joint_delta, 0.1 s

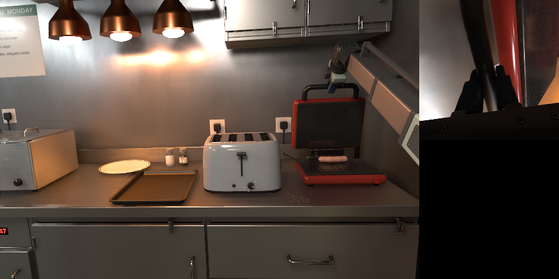R joints 85 117 165 168 -5 -65 -84, 120 -911 365, 0 -79 -61, 0 61 -79, 22. Camera 502 412 399, 10 -98 -18, -99 -9 -5

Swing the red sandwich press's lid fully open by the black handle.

R503483519519499546499496
